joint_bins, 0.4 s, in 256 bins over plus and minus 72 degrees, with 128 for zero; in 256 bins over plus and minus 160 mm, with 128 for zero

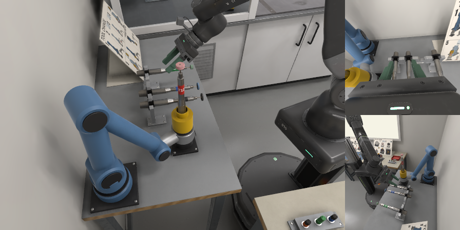R joints 50 36 85 65 36 92, 515 -390 237, 78 -8 -63, -14 -99 -5, 49. Torso joints 500. Camera 728 299 758, -20 -64 -75, -93 36 -6

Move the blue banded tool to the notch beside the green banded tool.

131 136 134 135 117 115 114 128
